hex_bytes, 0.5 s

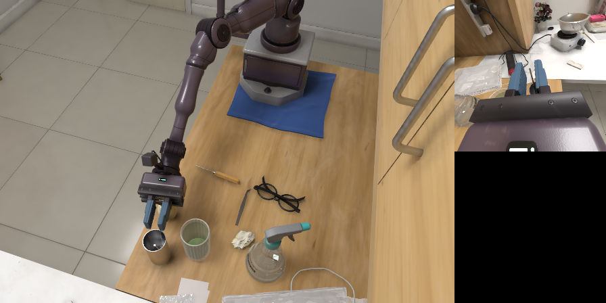R -138 671 307, -12 7 -99, -99 -1 12, 18. Camera 845, 2 81 59, 100 -2 0

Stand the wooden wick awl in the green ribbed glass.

92876967C9705435C2CDC
